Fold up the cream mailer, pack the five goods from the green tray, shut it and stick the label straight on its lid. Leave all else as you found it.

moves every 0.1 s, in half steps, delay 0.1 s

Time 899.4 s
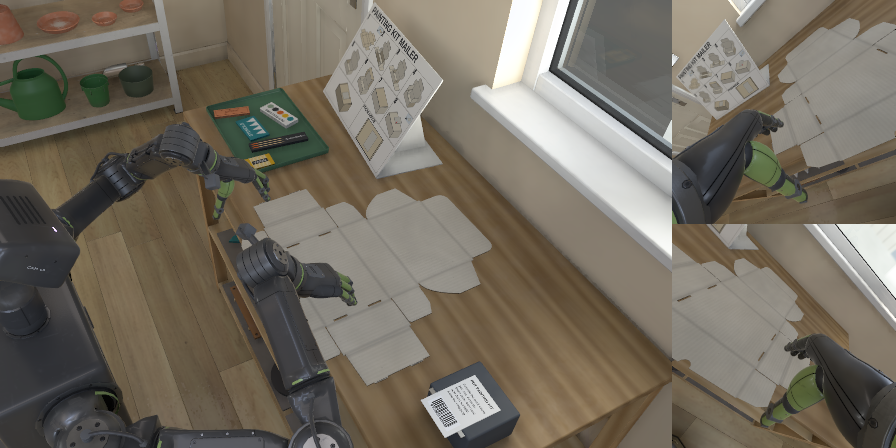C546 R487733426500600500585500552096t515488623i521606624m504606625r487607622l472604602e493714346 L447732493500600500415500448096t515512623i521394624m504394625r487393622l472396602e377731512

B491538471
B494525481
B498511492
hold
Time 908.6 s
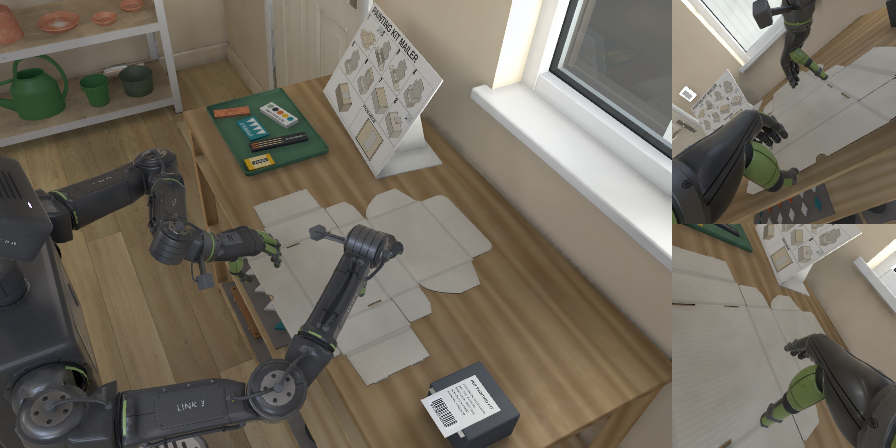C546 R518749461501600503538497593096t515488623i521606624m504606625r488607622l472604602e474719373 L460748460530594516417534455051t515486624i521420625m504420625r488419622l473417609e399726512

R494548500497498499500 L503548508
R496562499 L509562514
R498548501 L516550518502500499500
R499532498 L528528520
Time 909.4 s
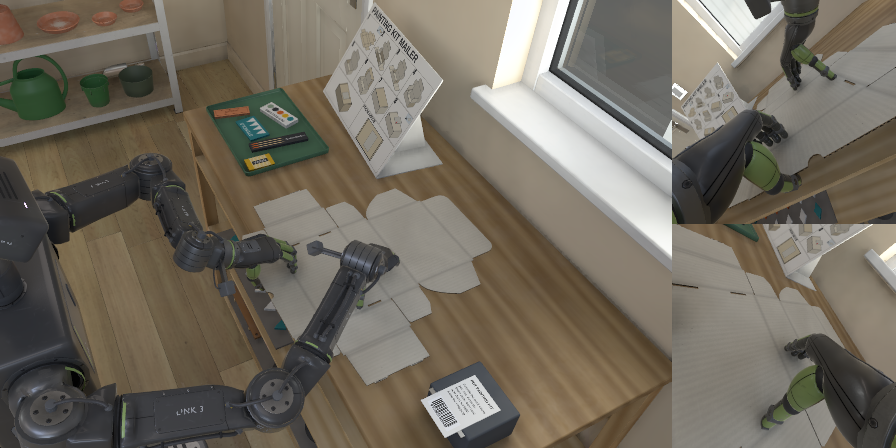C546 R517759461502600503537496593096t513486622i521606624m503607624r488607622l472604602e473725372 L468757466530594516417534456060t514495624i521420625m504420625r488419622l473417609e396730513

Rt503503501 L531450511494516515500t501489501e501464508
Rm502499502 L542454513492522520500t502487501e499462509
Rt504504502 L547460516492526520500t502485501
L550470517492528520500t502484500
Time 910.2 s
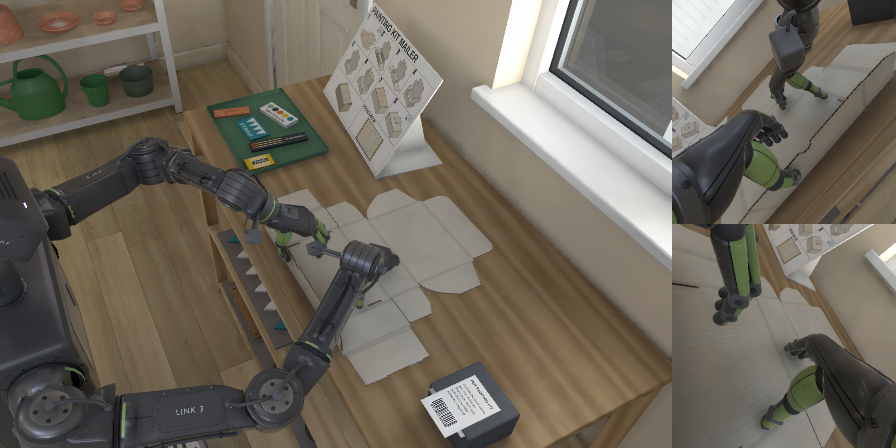C546 R517759461503600503537496593096t514486622i521606624m504607625r488607622l472604602e474725372 L484747471505600502401506489051t516486625i521420625m504420625r488419622l473417609e399719513

Rm502498501 L548516511497532511500
Rt504506502 L544524511499530504500
Rt504506502 L541534514501522502500
L532532513500514500500
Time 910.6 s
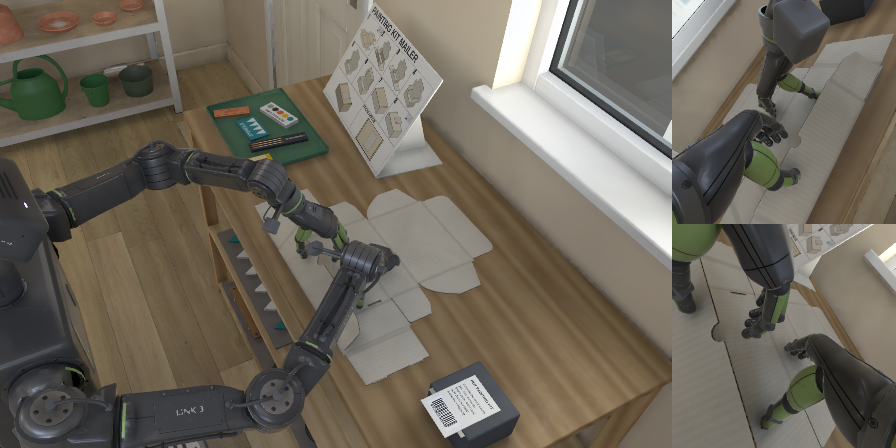C546 R517759461503600503537496593096t515486622i521606624m504607625r488607622l472604602e474725372 L492751473500600501400499509053t517488625i521420625m504420625r488419622l473417609e403721509

Rt505507502 L520524508
Rm502496501 L510524505t496484499
Lt495482499
Lt494481498
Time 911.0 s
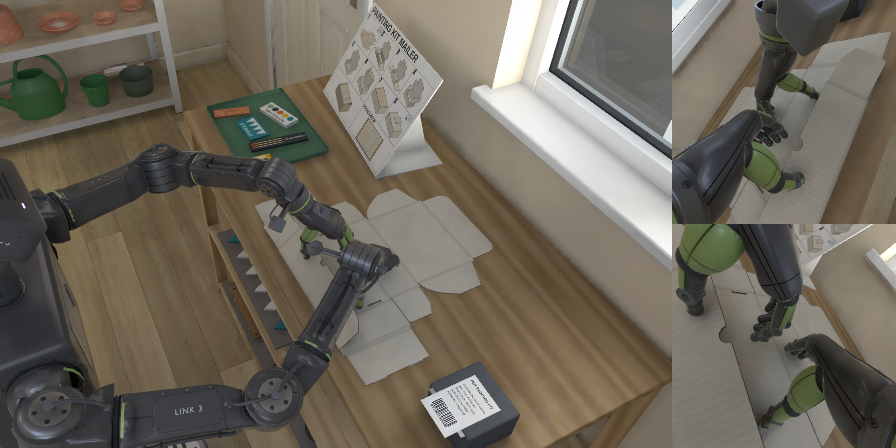C546 R517759461503600502537497593096t514487623i521606624m504608625r488607622l472604602e473725373 L494751473499600500401499512058t519493624i521420625m504420625r488419622l473417609e404721508

Rm502495502 L504506505t496489500i500502500m500501500r500506500l500506500
Rt506507503m502494502 L500478506i500504500
L494446508499500498500t496490500
L486424509t497491499i500504500m500502500r500503500l500503500e495456510
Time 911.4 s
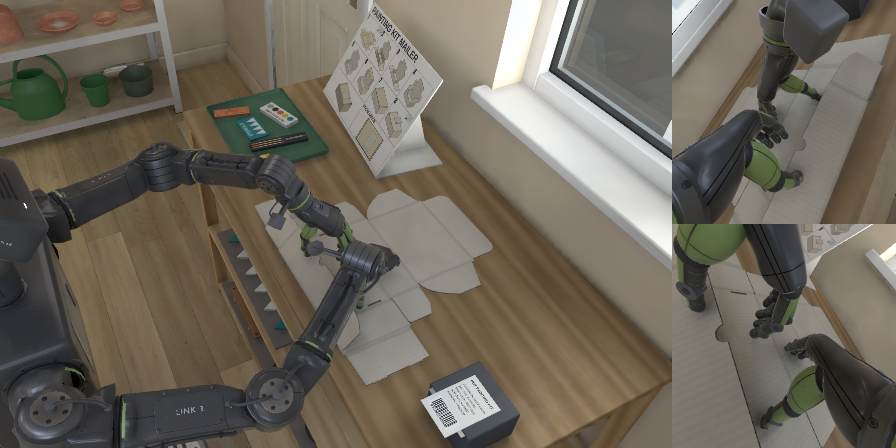C546 R517759461503600503537496593096t515486622i521606624m505607625r488607622l472604602e473725373 L493748474499600501401499511051t518488625i521423625m504421625r488424622l473422609e404720508

R496528495t505509503m501495502 L473424522501506496500t498493499i500504500m500504500r500504500l500504500
R494510496 L460438545500516487500t500494499i500503500r500497500l500497500
R489492499499506503500m500494502 L455464568495526479500t500502500i500497500m500500501
R480476504499514503500t503507502m500493502 L453488581494532470500
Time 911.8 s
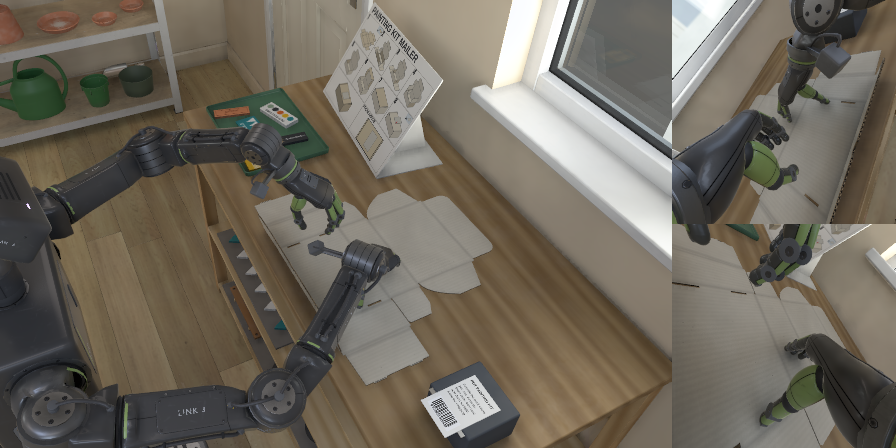C546 R517758461501600502538498592096t518491624i521606624m505606626r488607622l472604602e474725372 L486733483508600499403508522040t516480624i521426625m504424625r488424622l473421609e394715517

R471472508499522503500m500495501 L453502586494536468500m500498500
R464480512500532500500t497497499m499502499 L455506585495536468500
R460494513500536500500t496493498m499504498e501488504 L467512583495536466500
R459498516500538500500e498492513 L486522578494538468500
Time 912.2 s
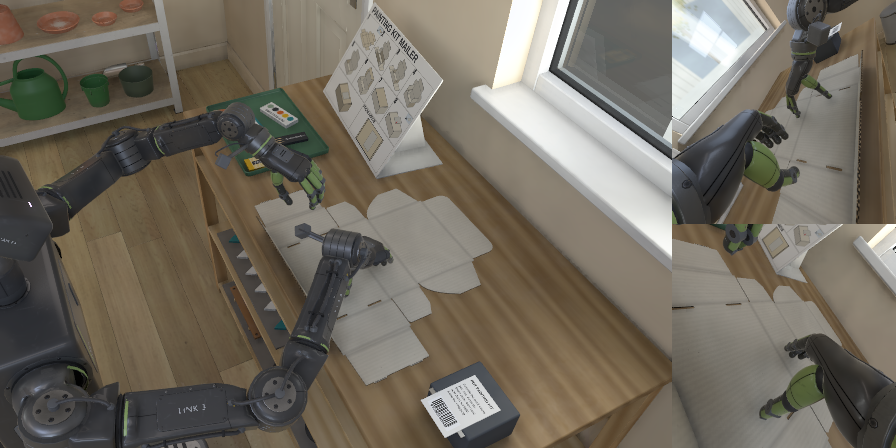C546 R510755464501600501557498582096t517492624i521606624m504604626r488607622l472604602e474723371 L478734502531595490417532546046t515483624i521422625m504422625r488422622l473420609e376726526

R461500515498538501500e496492518 L508532575494536468500
R465502514499534503500m500501500e494498527 L529538568496534470500
R468500511499534503500e493498530 L536538556497528473500
R466500511501536502500e492496532 L523520524499516485500
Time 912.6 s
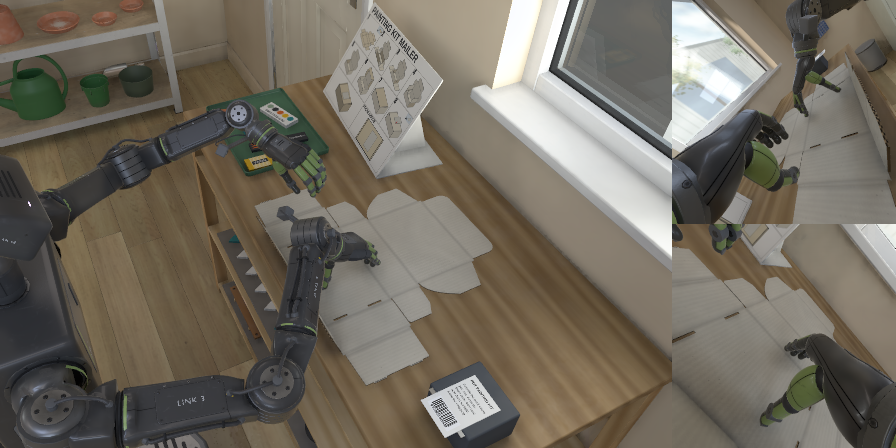C546 R502756467500600500577500564096t516488623i521606624m504606625r488607622l472604602e473722376 L483742517547585476439550562046t515484624i521422625m504422625r488422622l473420609e381734522

R465502510500534500500 L506504504
R465508501500524500500
R466514492498514501500
R463512483
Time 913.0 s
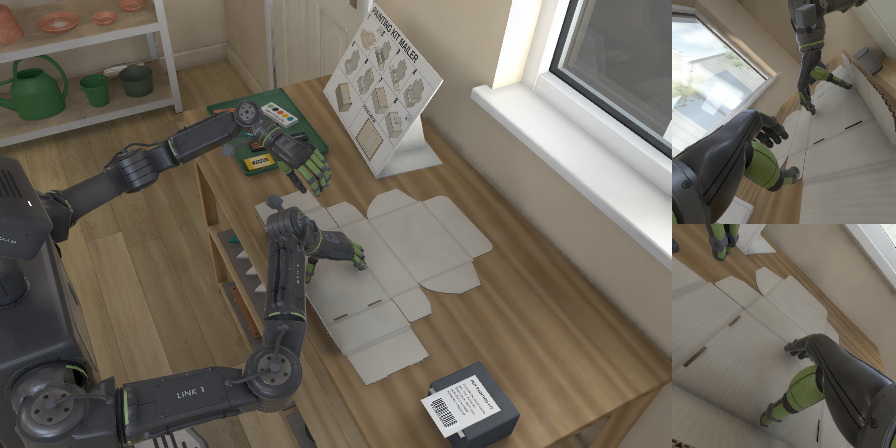C546 R495757468500600500588500548096t516489623i521606624m504606625r488607622l472604602e472722380 L484743517548584476442551563046t515484624i521422625m504422625r488422622l473420609e382733521

R456506477
R453500474500500500500
R453500474t499498499
R454500475t499497499
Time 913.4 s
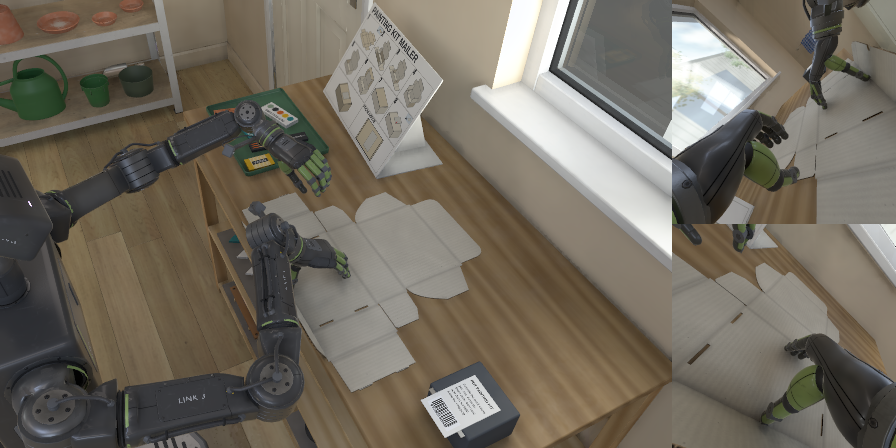C546 R485758463501600500588500547096t515490624i521606624m504606625r488607622l472604602e473724376 L484743517548585476442551563046t515484624i521422625m504422625r488422622l473420609e382733521

R461500479e504500486
R478500486t500496499
hold
R497500499
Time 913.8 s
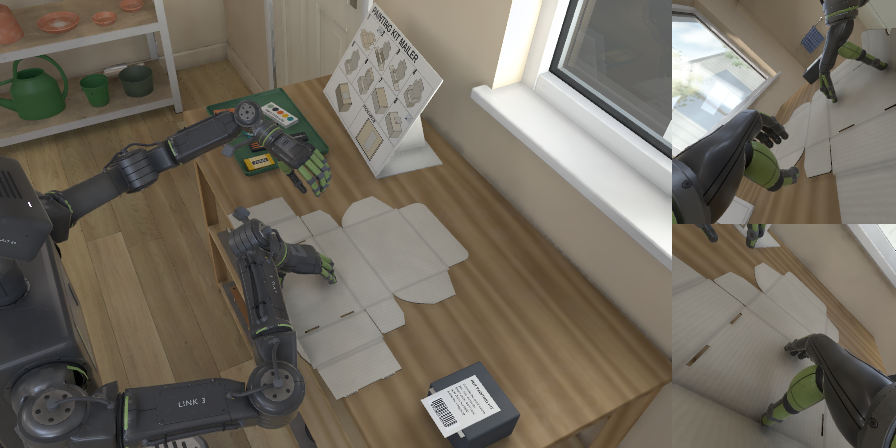C546 R480758460501600500588500547096t515488623i521606624m504606625r488607622l472604602e473724374 L484743517548585476441551563046t515484624i521422625m504422625r488422622l473420609e383734521

hold
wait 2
Rt501497499 L498496494
hold
hold
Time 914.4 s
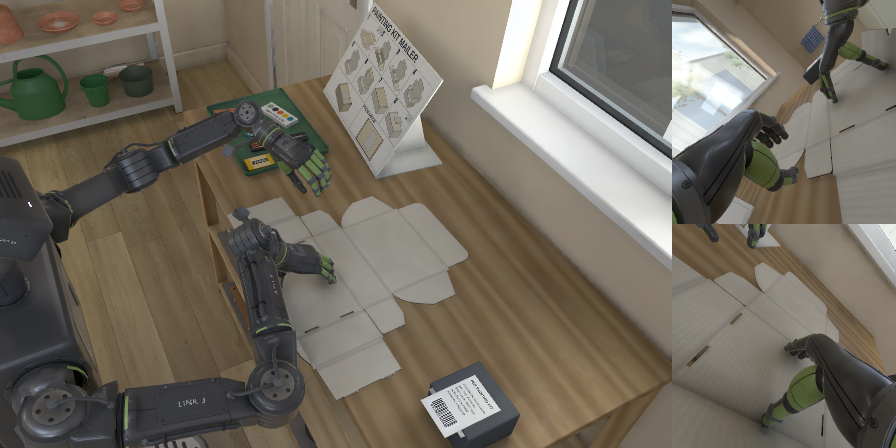C546 R480758460501600500588500547096t515488623i521606624m504606625r488607622l472604602e473724374 L484743517548585476442551563046t515484624i521422625m504422625r488422622l473420609e382734521

hold
B499500500
B497500500
B494500500
Rm499500500 B492500500
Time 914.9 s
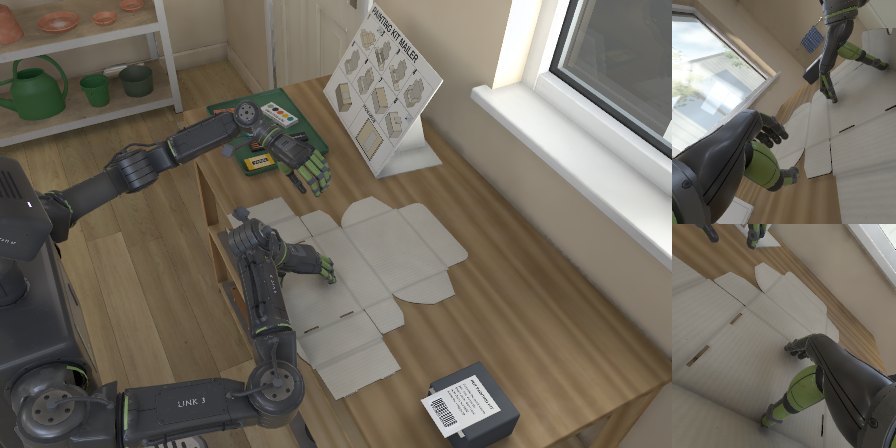C546 R480758460500600500588500547096t515488623i521606624m504607625r488607622l472604602e472724374 L483743517548585476441551563046t515484624i521422625m504422625r488422622l473420609e381734521

B491500500
B491500500
B492500500
Rm501499500 B494499500
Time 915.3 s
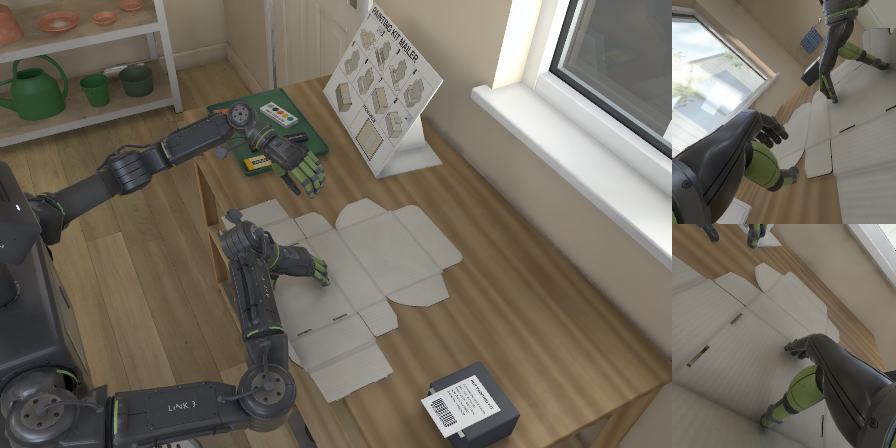C546 R476758458500600499588500547096t515487623i521606624m503607625r488607622l472604602e469724372 L480743515548585476441551563046t515484624i521422625m504422625r488422622l473420609e378734519

hold
hold
Rt500499500
Rt500501500
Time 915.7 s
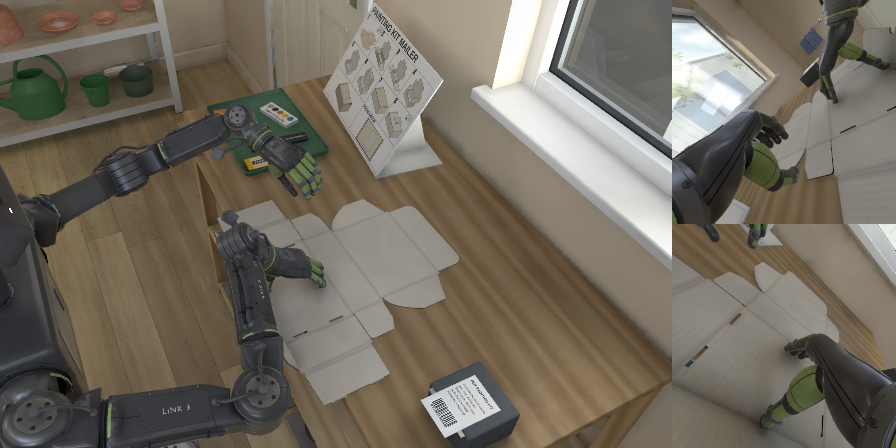C546 R475758458500600500588500547096t516486622i521606624m504606625r488607622l472604602e468724371 L479743514548585476441551563046t515484624i521422625m504422625r488422622l473420609e377734518

Rt500502501
Rm500501501
hold
hold
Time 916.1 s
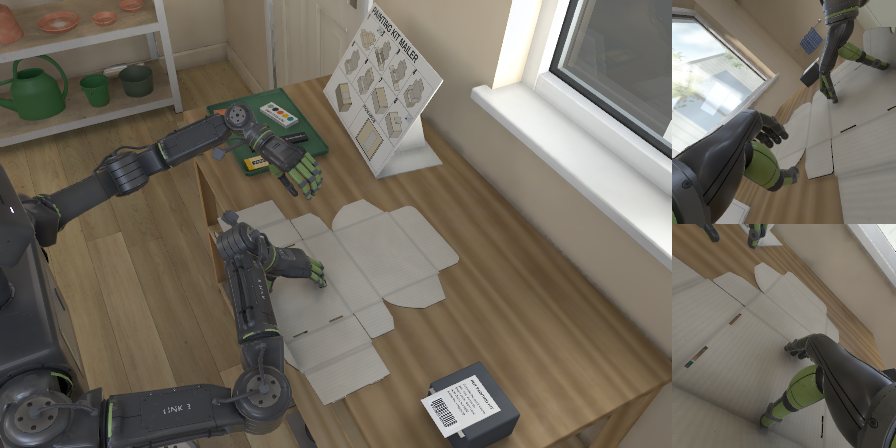C546 R475758458501600500588500547096t516487623i521606624m504606625r488607622l472604602e468724372 L479743514548585476441551563046t515484624i521422625m504422625r488422622l473420609e377734518

R506494500 L498516494
R512492504 L495532491
R509500503503500501500 L492538490499500498500
R500508500504500499500 L494534489
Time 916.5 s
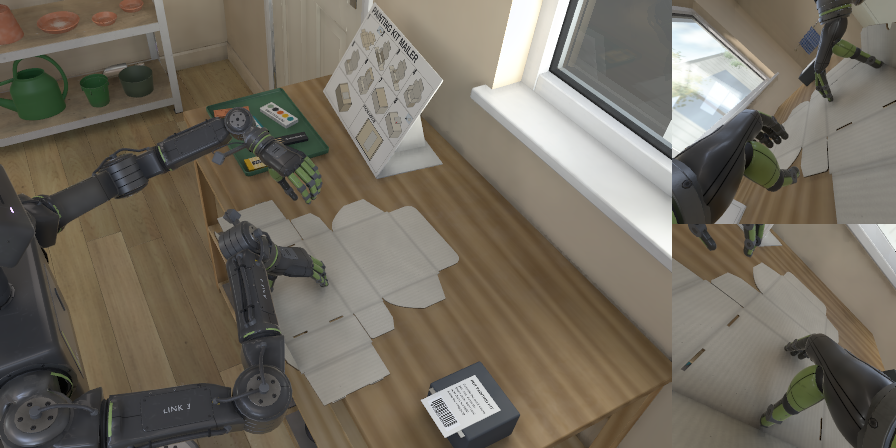C546 R476758458500600499588500547096t516487623i521606624m504607626r488607622l472604602e468724372 L479746514547585476441551563046t515484624i521422625m504422625r488422622l473420609e376736518

R496504495506500487500 L498534488
R494502494511500477500 L503534489
R491498492516500471500m500500499 L504520492
R491498492516500471500t499501500
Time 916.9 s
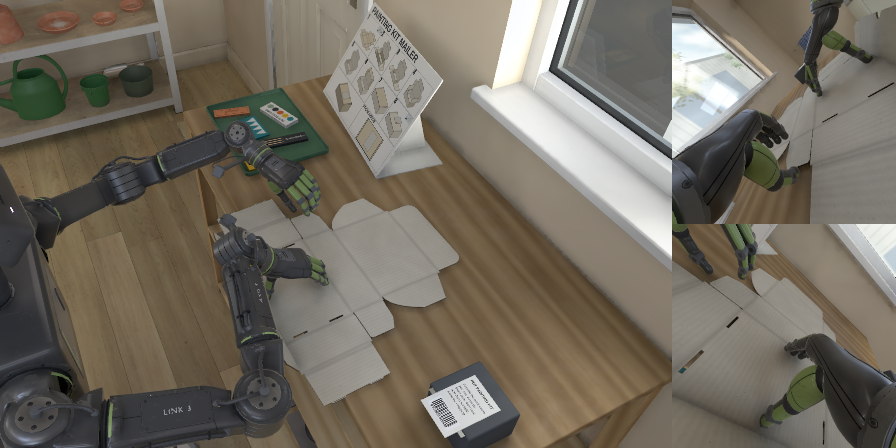C546 R476758459512599506587487547096t516487623i521606624m504607626r488607622l472604602e469726369 L478755512548584476442552563046t515483624i521422625m504422625r488422622l473420609e375741517

R494500496509500482500 L499500498
R497502497m500499500 L501500496t500502501
L506500487
Rt499501501 L514498474
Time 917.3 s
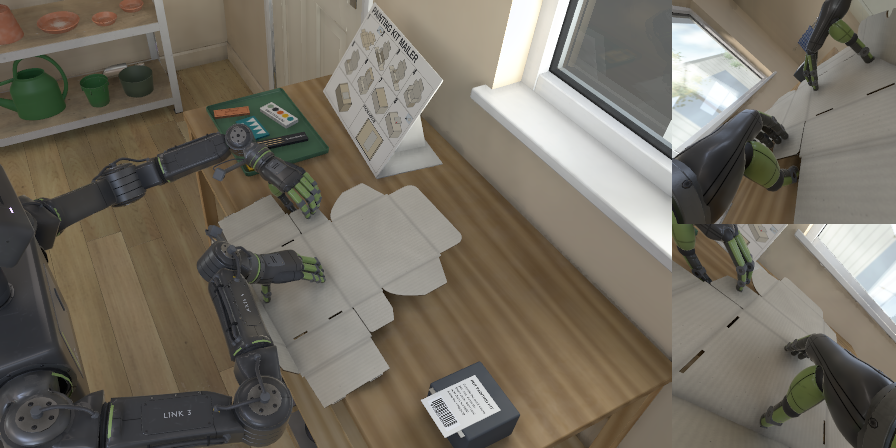C546 R476758458522597512585475546096t515487623i521606624m504607625r488607622l472604602e469727368 L479755511548584476442552563046t515483624i521422625m504422625r488422622l473420609e375741517

Rm500499501 L518500466
L518500465t500502500
Rt499501500m500499501 L511500475t501502500
hold
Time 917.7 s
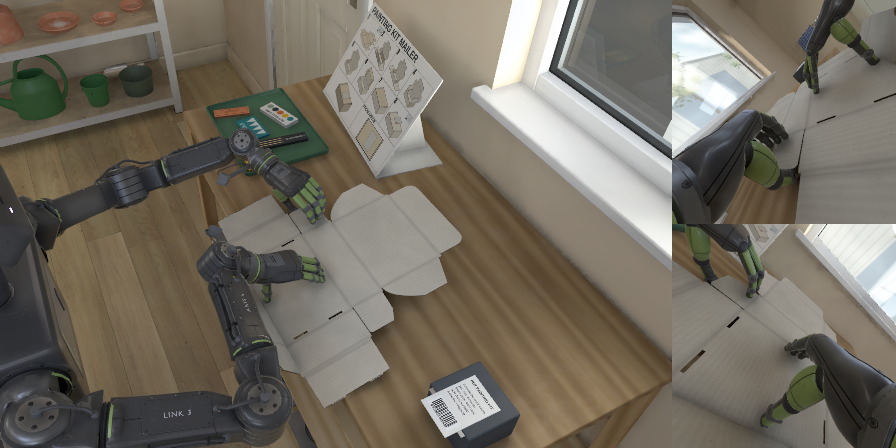C546 R476758458522597511585475546096t514487623i521606624m504606625r488607622l472604602e469727368 L482755506548584476442551563048t513485624i521422625m504422625r488422622l473420609e377742516

hold
Lt504499500
Rt501502501
R502502499498500507500t501503501 L502498493t504498501
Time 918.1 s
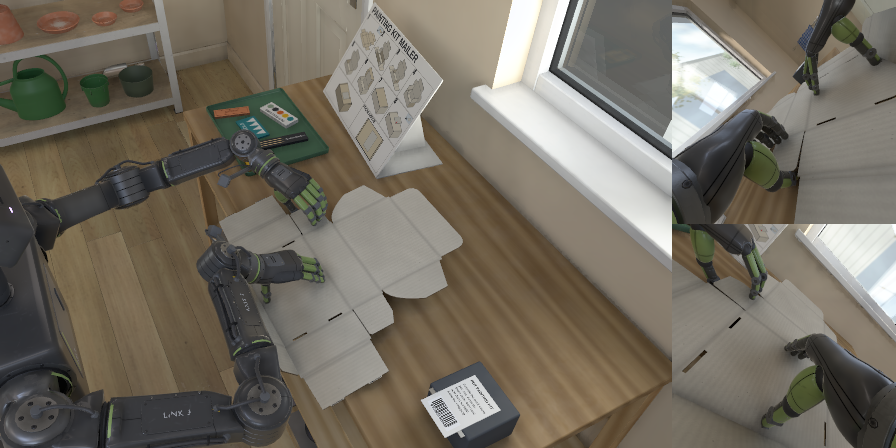C546 R475758458522597511585475546096t514487622i521606624m504606626r488607622l472604602e469727368 L482755505548584476442551563049t513486624i521422625m504422625r488422622l473420609e377742516

R504504499492500515500t502503501 L501494491t505498501
R504504501490500520500t502503501 L501492491t505497501
R504504501490500520500t502504501m501499500 L501492491
R504504501489500518500t502504501e499488511 Lt504496500
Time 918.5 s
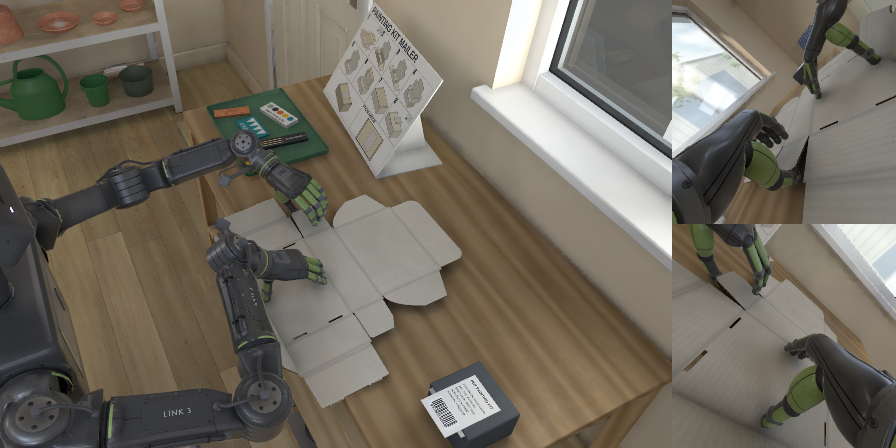C546 R476758458508600505588491547096t514488623i521606624m504607626r488607622l472604602e468726370 L483754505548584476442551563049t516486625i521422625m504422625r488422622l473420609e378741515

R504506501491500518500 L500492494503500501500t503496500
R502516499t502505501m500499500 L505486490512506504500
R501526497t502504501m500499500 L511478484522512509500t501497499
R501528497t501500500 L516472473527512516500t499498499e544442494
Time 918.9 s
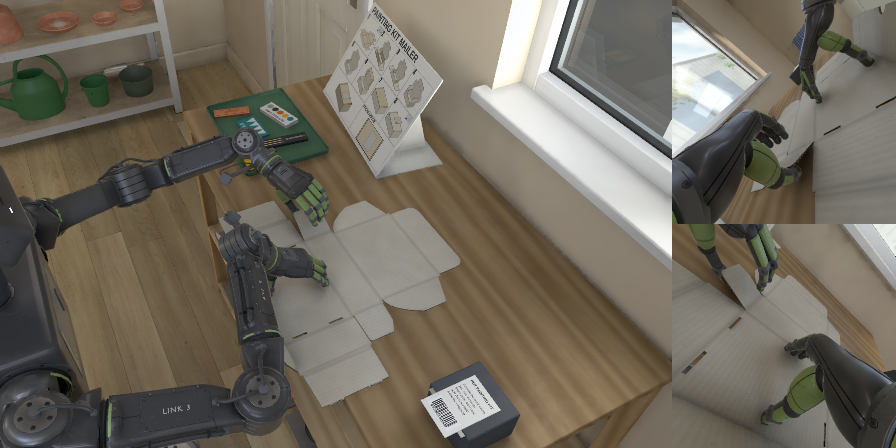C546 R476759459502600502588498547096t516490623i521606624m504606625r488607622l472604602e468725371 L483752503545587479443546568046t518484625i521422625m504422625r488422622l473420609e379740515

L520472466528508520500
Rt500501500m500501501 L523474461530504520500t498499500
Rt500501500 L524480458532504519500t498500500
Rt500502500m501502502 L523484456531504517500t498499500
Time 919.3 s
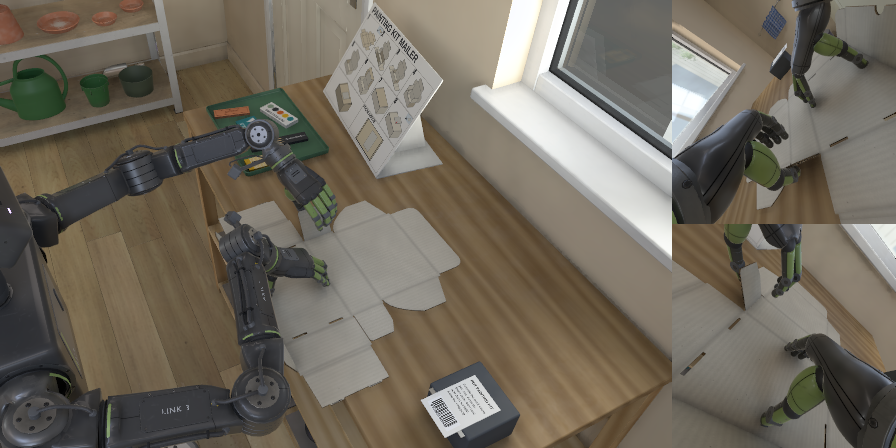C546 R477759459502600502588497547096t515488623i521606624m504605624r488607622l472604602e468725372 L487747496530595499442519579047t517484624i521422625m504422625r488422622l473420609e391726511

Rt501504501 L523490456529502516500t497499500
Rm501503502 L514494472518502509500
hold
R497526497496500506500 L501500502
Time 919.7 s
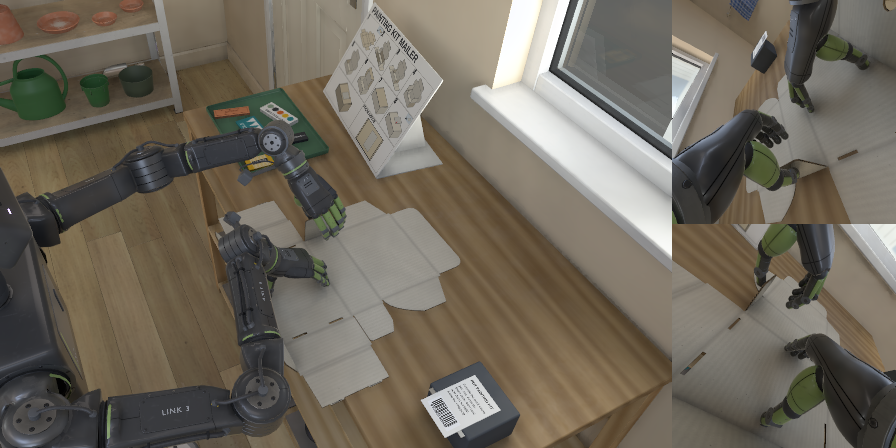C546 R477759459502600502588497547096t516489623i521606624m504605625r488607622l472604602e468725372 L490746490523597512443503582047t514484624i521422625m504422625r488422622l473420609e397720507

Rm501504501 L503500501500500500500
hold
L502500499
hold
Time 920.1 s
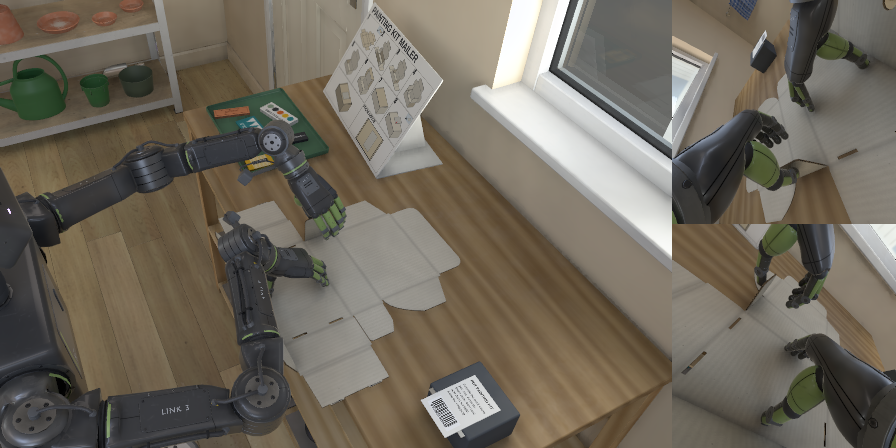C546 R477759459502600502588497547096t515490623i521606624m504606625r488607622l472604602e468725372 L490746490523597512443503582047t514484624i521422625m504422625r488422622l473420609e397720507

hold
Rt500502500
Rm501504501 Lt500499500
hold
Rt500503501
R501528497t500502501
hold
Rt501503501 Lt501499500
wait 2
Rm501505501
hold
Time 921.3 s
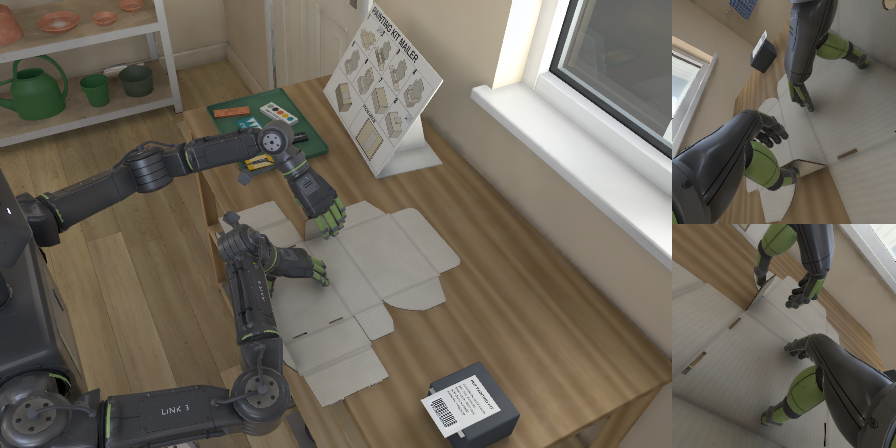C546 R476759459503600502588497547096t515490623i521606624m504606626r488607622l472604602e468725372 L490746490523597512443503582047t515484624i521422625m504422625r488422622l473420609e397720507

hold
Rm501505500
hold
hold
Rt500502500
Rm501505500
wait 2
Rm501505500
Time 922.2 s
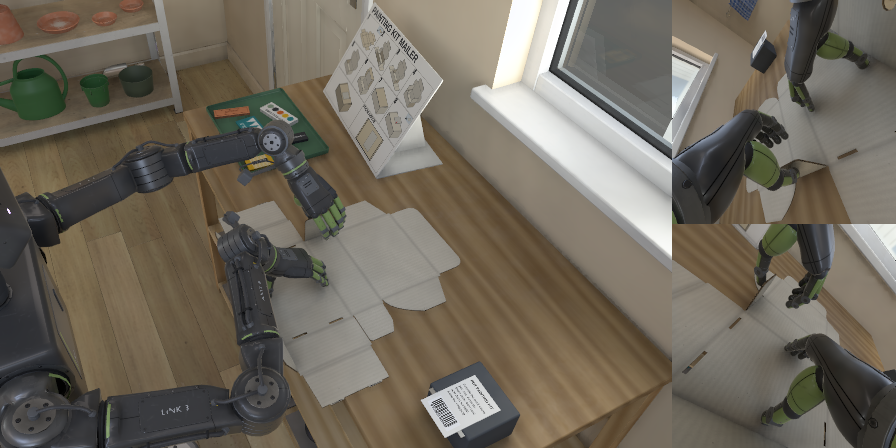C546 R476759459502600502588497547096t515490623i521606624m504606625r488607622l472604602e468725372 L490746490523597512443503582047t515484624i521422625m504422625r488422622l473420609e397720507

hold
hold
Rt501503501
hold
hold
hold
Rm501506499
Rt501502500
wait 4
Rm501505501 Lt501498500
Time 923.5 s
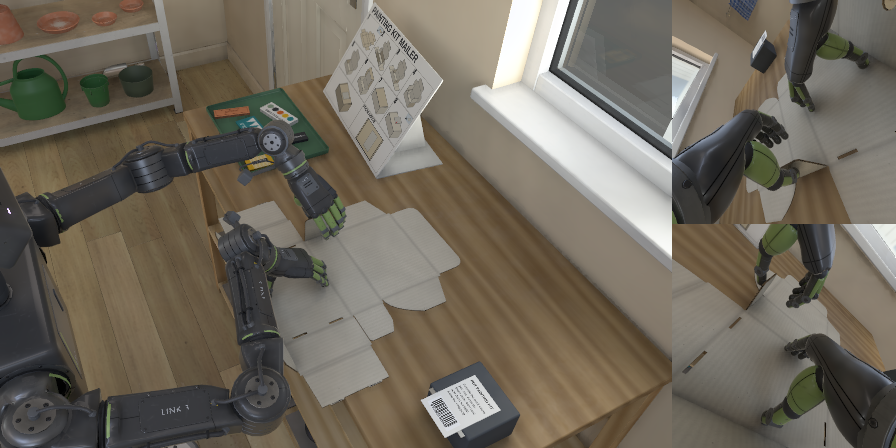C546 R476759459502600501588498547096t515490622i521606624m504607625r488607622l472604602e468725372 L490746490523597512443503582047t515484624i521422625m504422625r488422622l473420609e397720507

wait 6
Lt500499499
hold
hold
Lt501500500
Rm501506501 Lt500500501i500502500m500502500r500502500l500503500
L497502505i500504500m500505500r500505500l500505500
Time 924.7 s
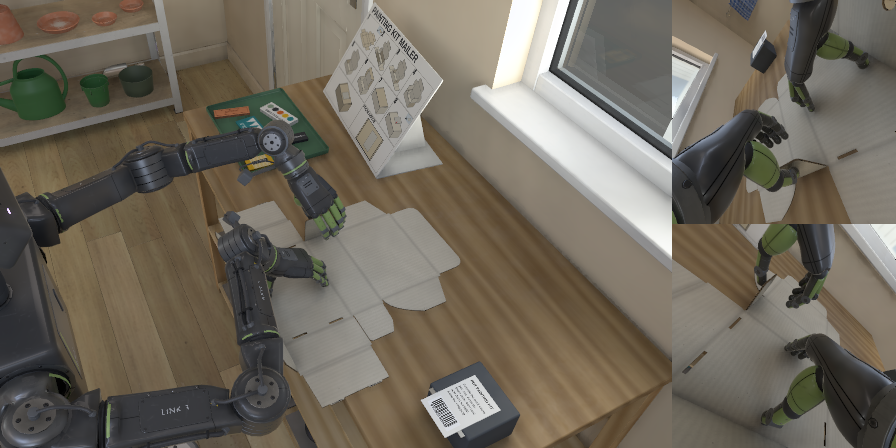C546 R476759459502600501588497547096t515490622i521606624m504606625r488607622l472604602e468725372 L490746490523597512443503582047t515484624i521422625m504422625r488422622l473420609e397720507

L493504511t500500501i500504500l500505500
L490504514i500504500m500505500r500505500l500505500
L490504514i500504500m500504500r500505500l500505500
L492504513i500504500m500504500r500505500l500505500
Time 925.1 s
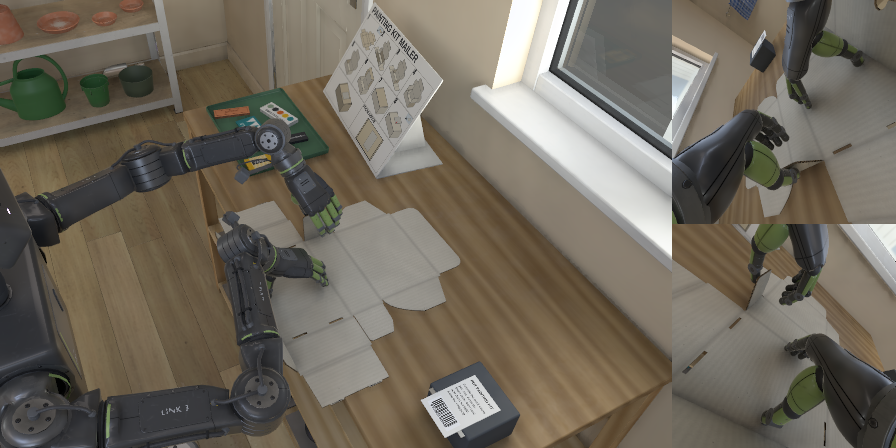C546 R476759459503600502588497547096t515490622i521606624m504606626r488607622l472604602e468725372 L488746493523596512443503582042t515485625i521428625m504428625r488428622l472427609e395721509

L491504516500502500500i500504500m500504500r500505500l500505500
L493502511i500504500m500504500r500505500l500505500
Li500504500m500504500r500505500l500505500
Lt500500499i500504500m500504500r500505500l500505500
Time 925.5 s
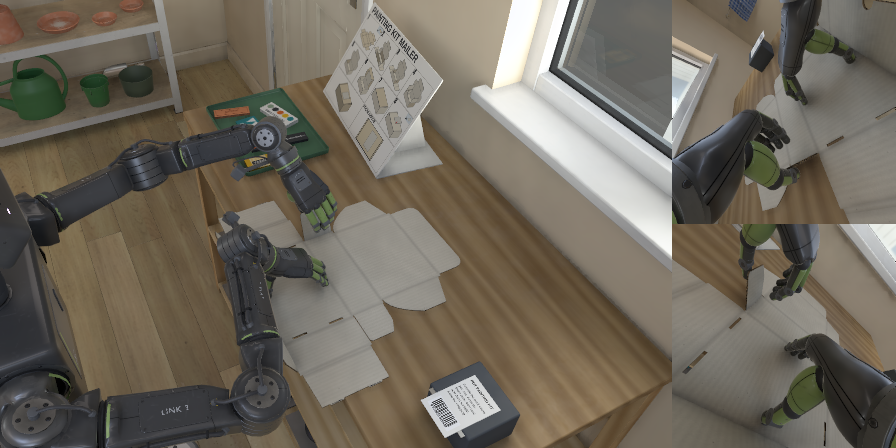C546 R476759459503600502588497547096t515490622i521606624m504606626r488607622l472604602e468725372 L486747495524596512443503582037t515485625i521433625m504433625r488435622l472433609e393722510

Li500504500m500504500r500505500l500505500
Rm502506499 Li500504500m500504500r500505500l500505500
Li500504500m500504500r500505500l500505500
Li500504500m500504500r500505500l500505500
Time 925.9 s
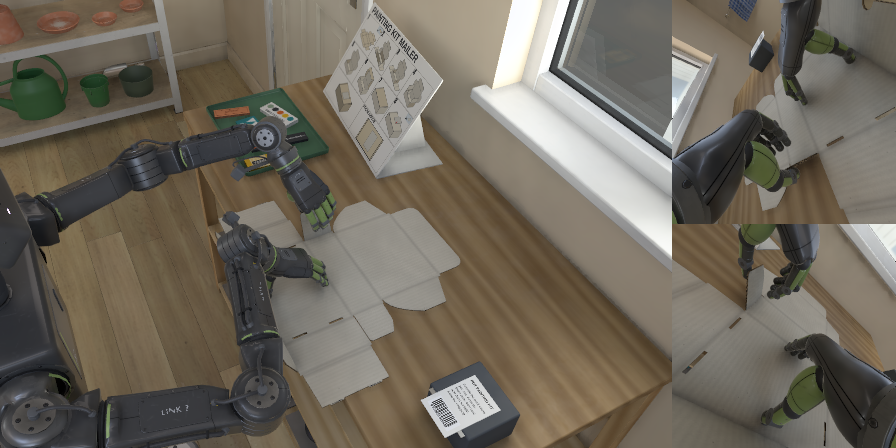C546 R476759459503600502588497547096t515490622i521606624m504607626r488607622l472604602e468725372 L486747495523596512443503582033t515485624i521437625m504438625r488440622l472439609e393722510

Li500504500m500504500r500505500l500505500
Rm501505500 Li500504500m500505500r500505500l500505500
Li500504500m500505500r500505500l500505500
Rm501504500 Li500505500m500505500
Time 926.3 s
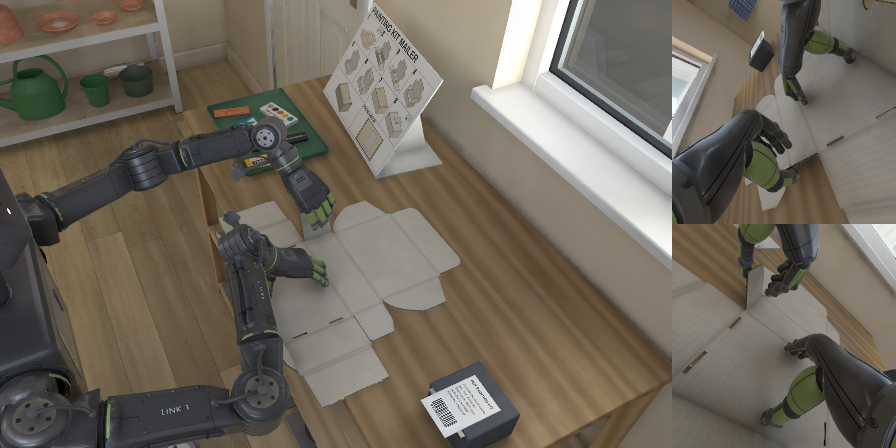C546 R476759459502600501588498547096t515490622i521606624m504607625r488607622l472604602e468725372 L486747495523596512443503582027t515485624i521442625m504444625r488447622l472446609e393722510

Li500505500m500505500
L503502501i500505500m500505500
Rm501504501 L505504503t500492500i500502500m500500499r500502500l501502500
L505504503t501479497i500507497m500503498r500501500l501500500
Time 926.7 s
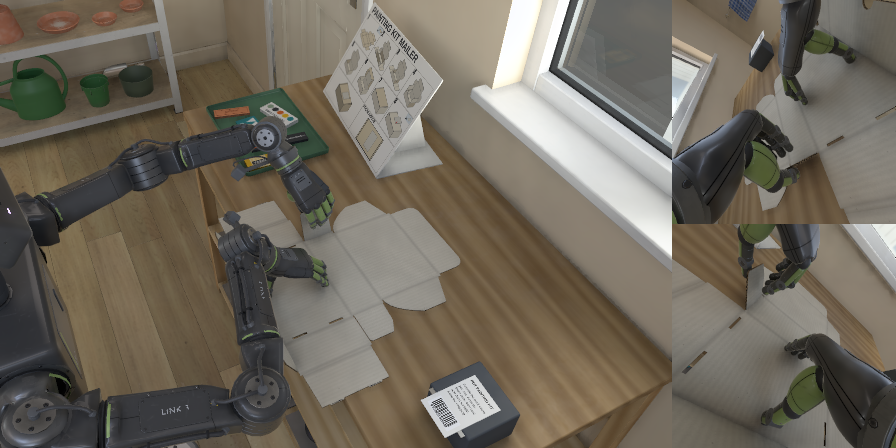C546 R476759459502600501588498547096t515490622i521606624m504607625r488607622l472604602e468725372 L486747495523596512443503582021t515484624i521448625m504449625r488449622l472448609e393722510

Lt503466492i499513494m500506497r500504500l500503500
Lt504460485i498518491m501510496
Rm500503501 Lt503471487r501506497
Lt504470487i498517493m501511496r502508496
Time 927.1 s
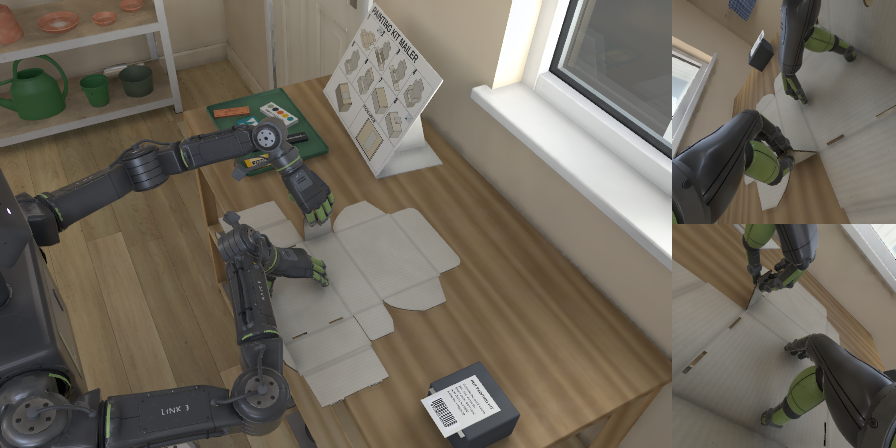C546 R476759459502600501588497547096t515490622i521606624m504607625r488607622l472604602e468725372 L486747495524596512444503582000t516466622i521454623m505452624r487450623l472450609e394722510

L496498495i497517492m500511495
L485494488501498497500t504469486i497517491m500511495
L477492482503498495500t504468485r501505497
L474490479503500495500
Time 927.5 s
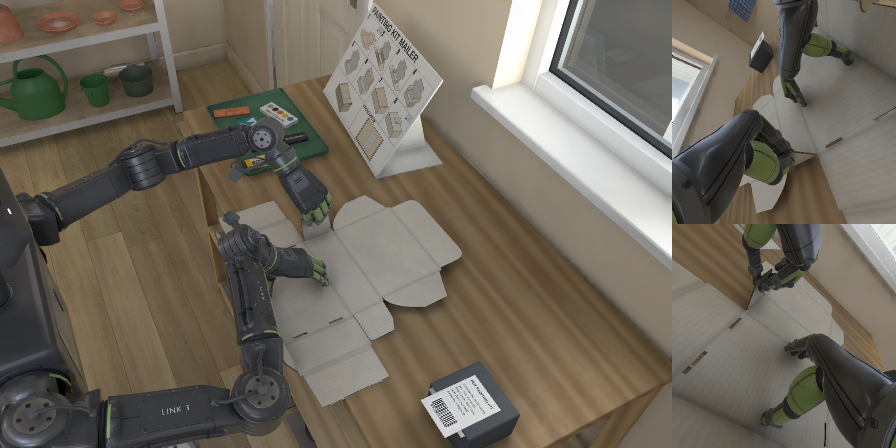C546 R476759459503600502588497547096t515489622i521606624m504607625r488607622l472604602e468725372 L484746493526596514443504582000t515467623i521456623m505454624r488452621l472451609e390723512

L471492476503500497500e469502521
L467496477501500497500t506467484i498515492r500503499e467504522
L467500477501498497500e467508520
L467504477499498498500e470506518
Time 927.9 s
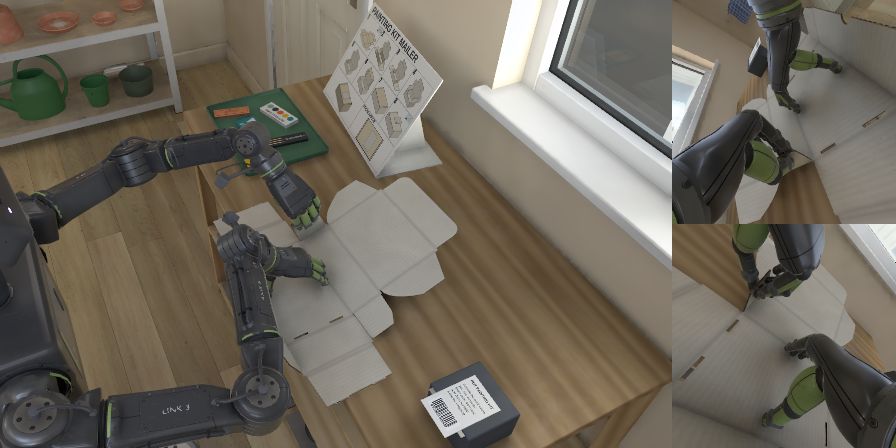C546 R476759459503600502588497548096t514489622i521606624m505605626r488607622l472604602e468725372 L479746490529594516444504583000t514467623i521456623m506454624r488452621l472451609e386724515

Rm500506500 L470512479498496501500e473508515
Rt503503501 L473520482495494504500t508467484i498517491
Rm499506500 L479526482492492509500l501502499
Rm499506500 L483532480490492514500
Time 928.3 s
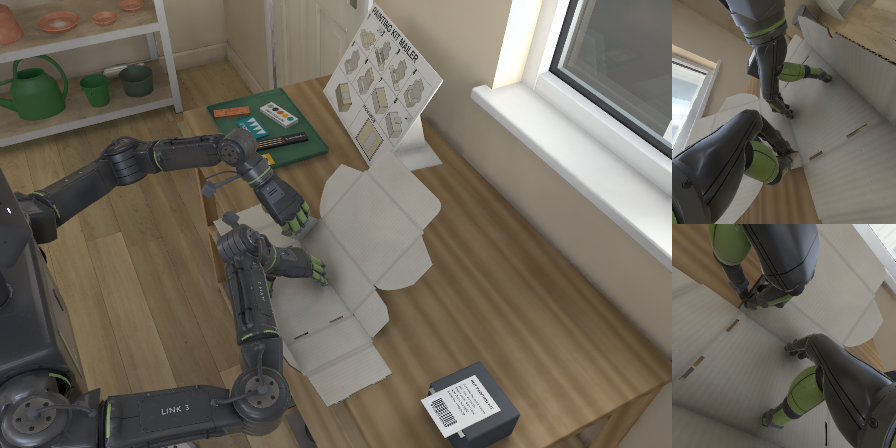C546 R476759459503600502588497548096t514489622i521606624m505605625r488607622l472604602e468725372 L473748487529594516441505580000t512467623i520456623m506454624r488452621l472450609e380726519

Rm499507500 L489536479488488515500
Rt503502501m498507500 L497538478486480515500t511467484l499501500
L504540482487476511500
Rt504502501 L506544487490478508500
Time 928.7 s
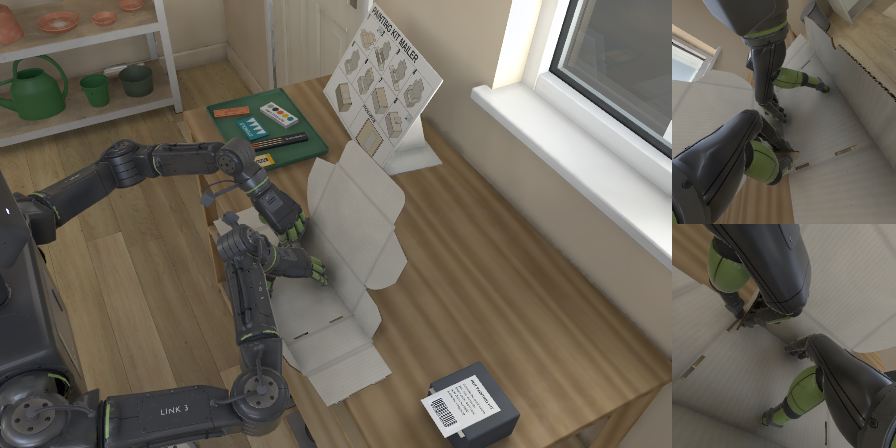C546 R476759459502600502588497548096t514490623i521606624m505606625r488607622l472604602e468725372 L472752482521597511431507572000t514466622i521454624m506454624r488453621l472451609e380728518

L506548492493480504500i498519490m499510495r500501500l501501500
L507550496494484502500t509469485i497520489
Rm498505499 L506542500496488501500i497521488r501503499
Rt504501500 Lt503470486i498519490m500508495
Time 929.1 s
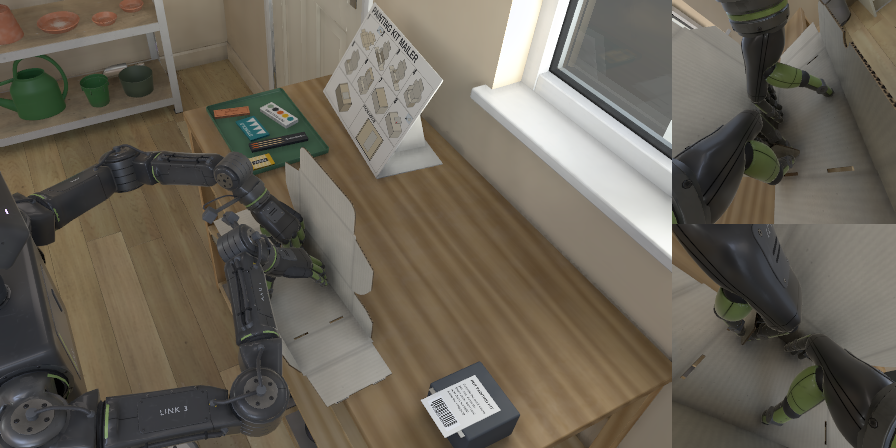C546 R476759459502600501588498548096t515491623i521606624m505609625r488607622l472604602e468725372 L472757480521597511423510563000t516465622i521453624m505455624r488454621l476453609e379731518

Rm497503500
Rm498501500
Rm498500501
Rm498499501
hold
Rm498498501
Rt504501500m498497501
R504522499t502515503i500493501m500488501r500492500l500494503
R503510497t500518502i500488501m500485501r500488500l500491505
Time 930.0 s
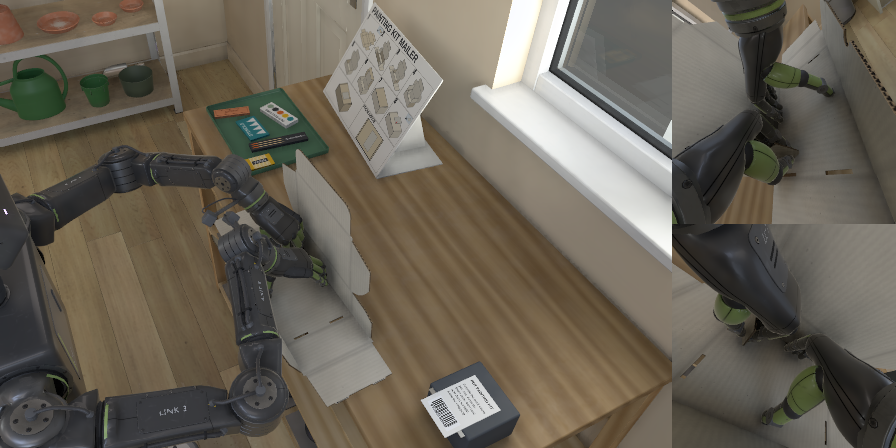C546 R476759459501600501588498548096t515491622i521606624m504610624r488607622l472604602e468725372 L472757480521597511423510563000t515465622i521453625m503455623r489455620l477454608e378731518

R504494494i500486501r500488500
R507476489499504503500i500488500m500486501r500488500l501494503
R509458484t500503500i500495500m500488500r500495500l501491503 L504532505
R514444472504500499500t500501500i500496500m500495500r500495500l500497501
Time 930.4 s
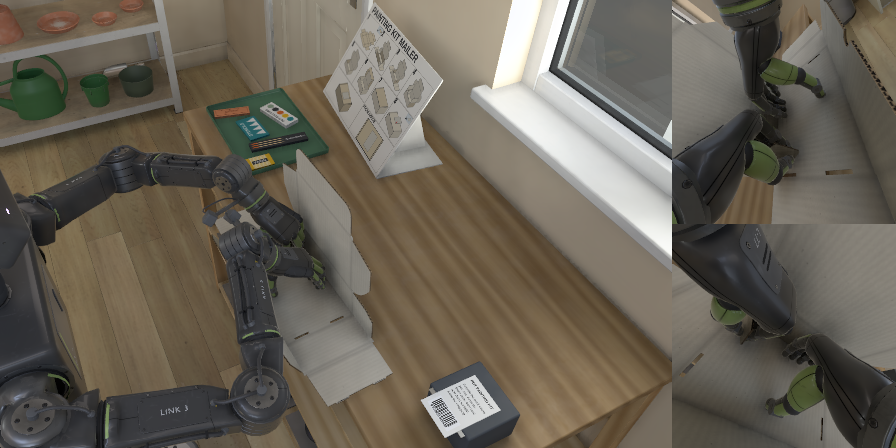C546 R477755457500600500589500547068t515508624i521589626m504594625r488591622l472595607e469722371 L473757480521597511423510563000t515465622i521453625m503455623r489455620l477454608e378731518

R522440459508496497500i500497500m500495500r500496500l500496501
R530440439509494497500t500508500i500494500l500498500
R536446427512494498500t500499500i500499500m500499500r500499500l500497501e510484410
R542458423516494497500t500499500m500498500r500499500e504492398
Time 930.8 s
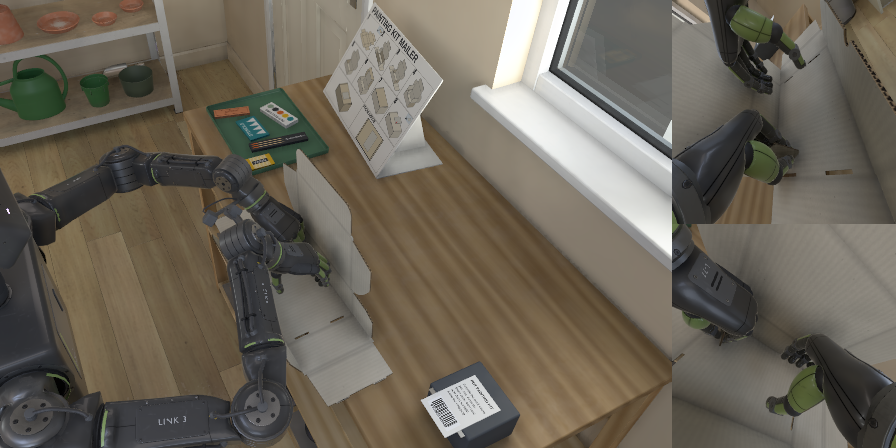C546 R481742446502600506587495549060t515511625i521584625m504587625r488587622l473589609e471719356 L473757480521597511423510563000t515465622i521453625m503455623r489455620l477454608e378731518

R545472421515492495500i500501500
R552494421513492496500
R556516422514492497500
R558522421516492497500
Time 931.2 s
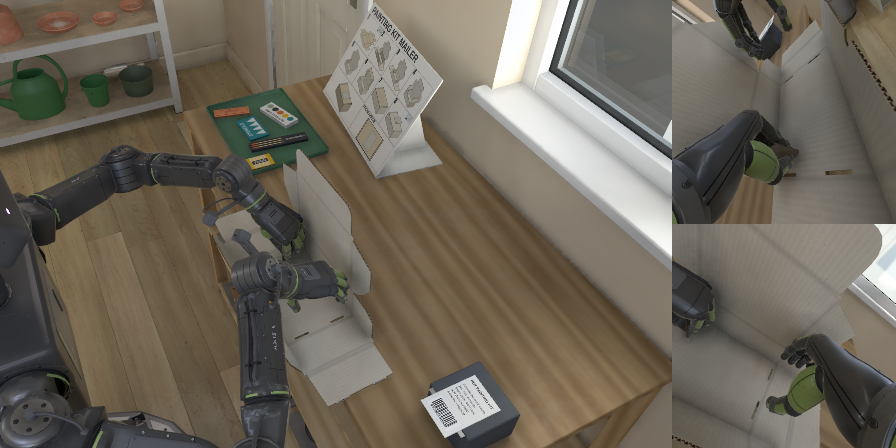C546 R491738429505598518584486553062t515508625i521585625m504586625r488586622l472588609e469722333 L473757480521597511423510563000t515465622i521453625m503455623r489455620l477454608e378731518

R557524420515494495500
R561526418513494496500
R557522430511494496500
R535512461
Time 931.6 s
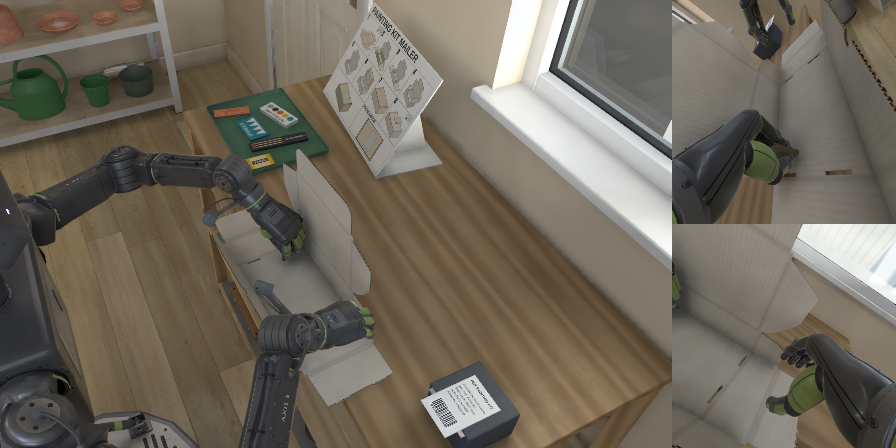C546 R504743412507596529580477555062t515508625i521585625m504586625r488586622l472588609e460726313 L473757480521597511423510563000t515465622i521453625m503455623r489455620l477454608e378731518

hold
R504502505500500500500
hold
hold
